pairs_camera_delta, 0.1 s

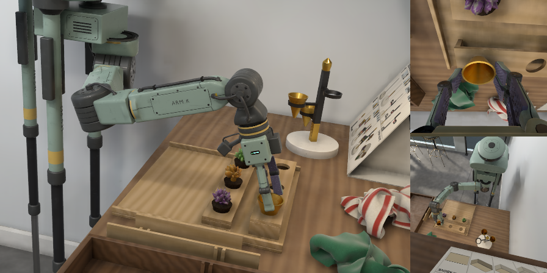R 140 128 1107, 25 92 31, 21 -36 91, 58. Base. Camera 619, 9 -92 -39

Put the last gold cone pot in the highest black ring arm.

position x=+0 y=-4 z=-2 rotation rx=+0.1 ry=+0.0 rz=+0.0 grip=-4
